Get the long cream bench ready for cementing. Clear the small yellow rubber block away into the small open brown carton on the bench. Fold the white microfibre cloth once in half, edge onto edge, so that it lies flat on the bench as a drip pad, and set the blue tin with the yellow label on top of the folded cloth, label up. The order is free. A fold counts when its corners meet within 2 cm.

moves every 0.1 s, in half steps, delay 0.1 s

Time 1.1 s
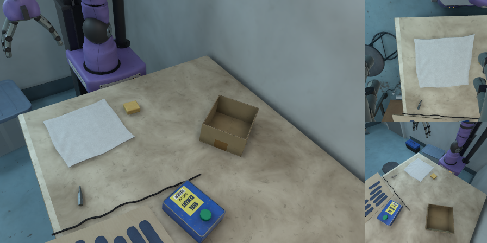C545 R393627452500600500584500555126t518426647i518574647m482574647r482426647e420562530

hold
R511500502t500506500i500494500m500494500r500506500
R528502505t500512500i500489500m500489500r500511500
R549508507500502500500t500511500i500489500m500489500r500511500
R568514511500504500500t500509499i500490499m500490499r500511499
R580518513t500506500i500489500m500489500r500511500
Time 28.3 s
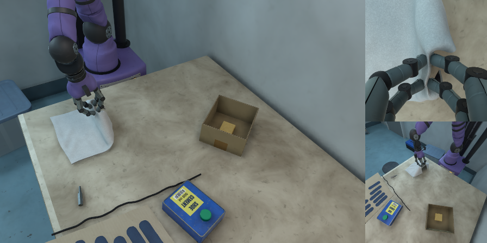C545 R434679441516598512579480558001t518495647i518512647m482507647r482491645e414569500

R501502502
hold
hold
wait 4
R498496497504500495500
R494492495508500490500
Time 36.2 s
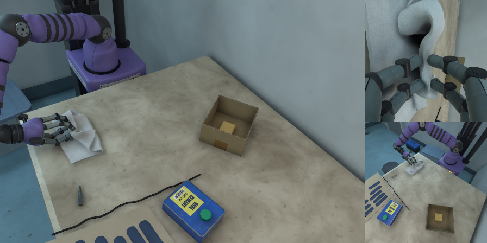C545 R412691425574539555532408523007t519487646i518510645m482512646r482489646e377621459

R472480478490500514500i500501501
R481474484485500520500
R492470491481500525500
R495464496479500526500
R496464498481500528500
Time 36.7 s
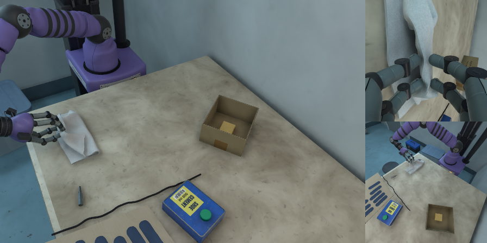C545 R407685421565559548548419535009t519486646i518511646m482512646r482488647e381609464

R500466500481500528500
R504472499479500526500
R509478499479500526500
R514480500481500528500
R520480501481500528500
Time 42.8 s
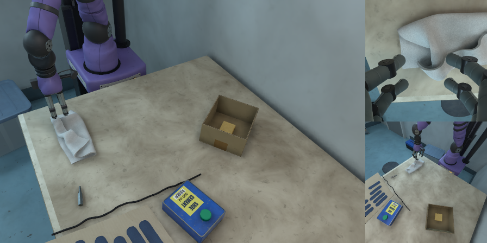C545 R403682440500600500547500412050t519467646i518533647m482532647r482467646e417567504

R500502500498498501500t500504500i500496500m500496500r500504500
R499502503496496505500t500510500i500490500m500490500r500510500
R498504504492496513500t500512500i500488500m500488500r500512500
R496506505488494518500t500512500i500488500m500488500r500512500
R497506507485492520500t500505499i500493498m500493498r500507498
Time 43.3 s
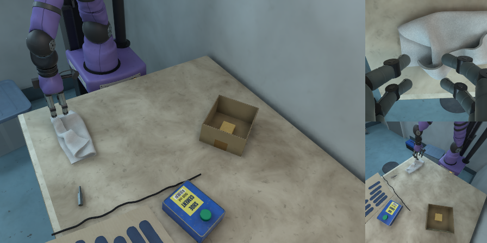C545 R402682441493600496550500413030t519477646i518524647m482523647r482476647e418566507

R498506504483490521500t500501500i500499500m500499500r500501500
R498506504484490523500t500501500i500498500m500498500r500502500
R499508506484492523500t500510497i500486496m500486496r500513496
R501506504483492521500t500502500i500498500m500498500r500502500
R499508503483490521500t500506498i500491497m500491497r500509497
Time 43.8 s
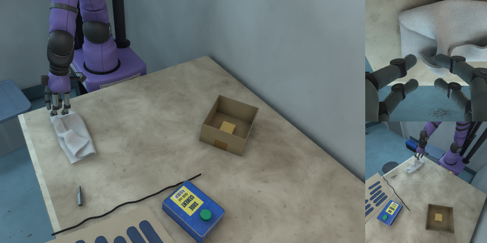C545 R401684442474594479557498418011t519486645i518513645m482513645r482487644e422565512

R497508502484490523500t500496502i500506502m500506502r500495502
R498508504484492523500m500505502r500496502
R498508504484492523500
R498506501485492520500
R499502496489494512500
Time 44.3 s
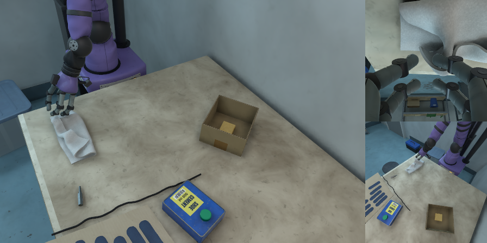C545 R400687442458583463565499424018t519483647i518517646m482517646r482483646e427565511

R501500494495498506500
hold
hold
hold
hold
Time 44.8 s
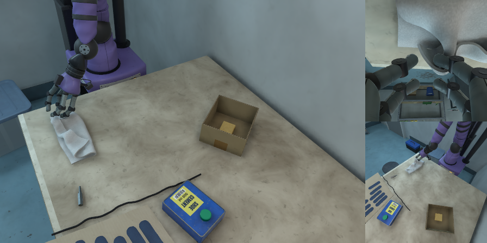C545 R400687441455580460566499425018t519483647i518517646m482517647r482483647e428565510

R500498500
Re493508515
Re490514524
R498498501e489518530
Re490520531
R499498498e488526535
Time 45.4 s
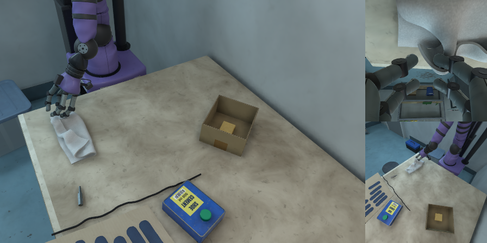C545 R400687442455580460566499425018t519483647i518517646m482517647r482483647e426569516

Re486530539
Re486532539
Re486534539
Re486536539
Re486538536
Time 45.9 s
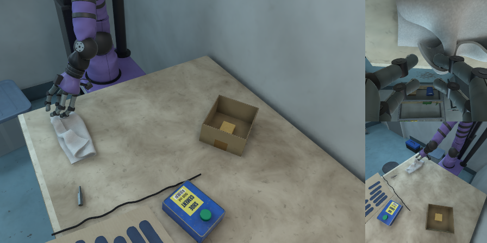C545 R400687441455580459566499425018t519483647i518517646m482517647r482483647e423576524

Re488538535
Re490538531
Re489534527
R500500500e490530521
Re493526517
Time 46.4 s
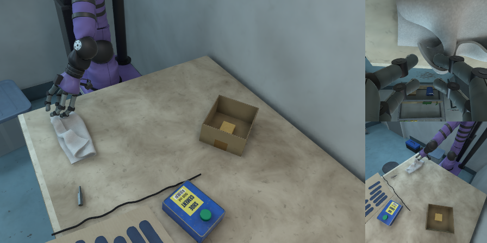C545 R400686441455580459566499425018t519483647i518517646m482517647r482483647e419587533

R500502500e495522513
Re497516509
hold
hold
hold
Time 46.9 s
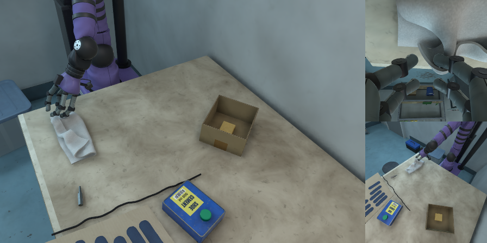C545 R400687441455580460566499425018t519483647i518517646m482517647r482483647e418592537

hold
R498502501498494501500
R498502504498490504500
R496502505498484504500
R495502503495480503500
R493502505495480503500
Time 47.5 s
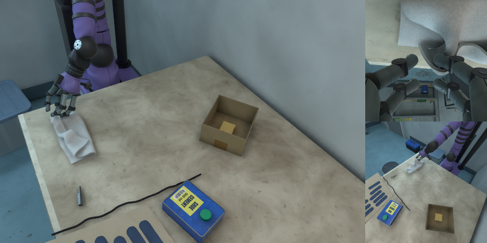C545 R400687442457578454573500432018t519483647i518517646m482517647r482483647e416592540

R495504503496480505500
R496506501496480505500
R494506499497482502500
R492508496498490501500
R492512491
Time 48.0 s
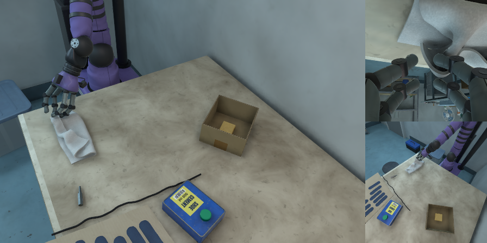C545 R398688442463575445583500445018t519483647i518517646m482517647r482483647e415593544

R495512489
R497506492
R498502497
hold
hold
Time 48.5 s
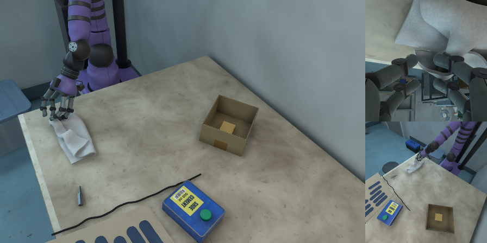C545 R397691440464574444584500446018t519483647i518517646m482517647r482483647e416592541

R498504497
R497508495
R495510493
R495510493
hold
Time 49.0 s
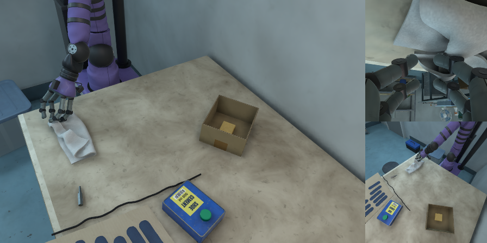C545 R396692439464575444584500446018t519483647i518517646m482517647r482483647e417592538

hold
hold
R502494503
R503490508
R506486513
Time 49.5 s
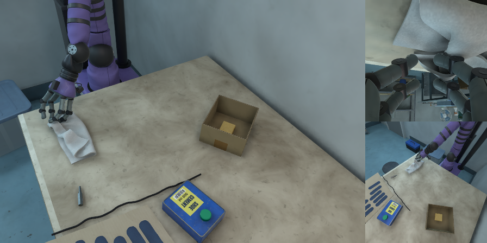C545 R396692439464574444584500446018t519483647i518517646m482517647r482483647e417592539

R509484516500498500500
R504482517500494500500
R499482513500488500500
R494484509500482500500
R493486507500478500500
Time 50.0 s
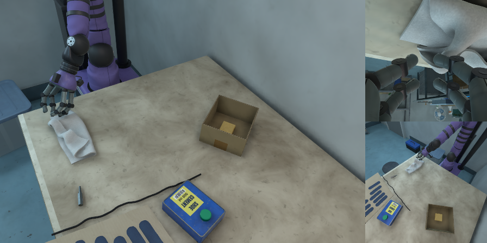C545 R397687443469574441589500454018t519483647i518517646m482517647r482483647e413594549

R493488505500478500500
R495490503500478500500
R495492503500482500500
R494494502500486500500
hold
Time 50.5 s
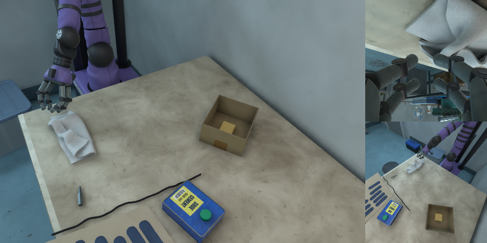C545 R396685444480574436596500471018t519483647i518517646m482517647r482483647e406596556

R500498500
hold
hold
Rm500508500r500492500
Rm500511502r500488502
Rm500514503r500486503
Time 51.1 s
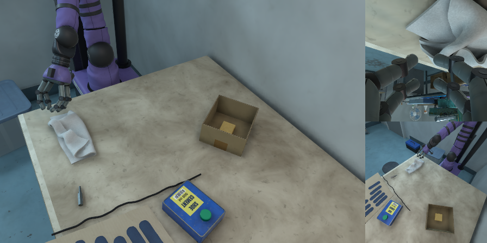C545 R396684444481574436596500471018t519483647i518517646m482520647r482480647e405596556

Rm500514502r500486502
Rm500514501r500486501
Rm500515501r500485501
Rm500515500r500485500
Rm500515499r500485499
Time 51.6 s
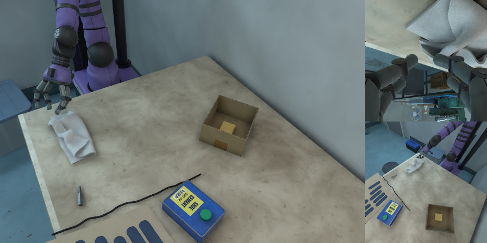C545 R396684444481574436596500471019t519483647i518517646m482542650r482458650e405596556

Rm500515498r500485498
Rm500512499r500488499
Rm500508499r500492499
Rm500506500r500494500
Rm500506500r500495500e510500500
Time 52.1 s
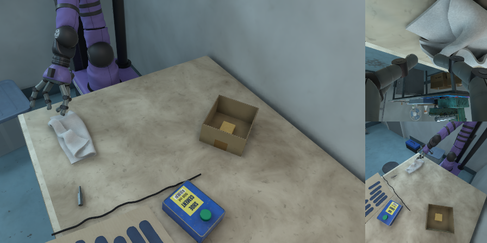C545 R396684444481574436596500471019t519483647i518517646m482560648r482440648e405596556

Rr500495500e523498498
Rm500505499r500495499e534494496
Rm500506499r500495499e537494497
Rr500495499e535494495
Rm500505499e531496496
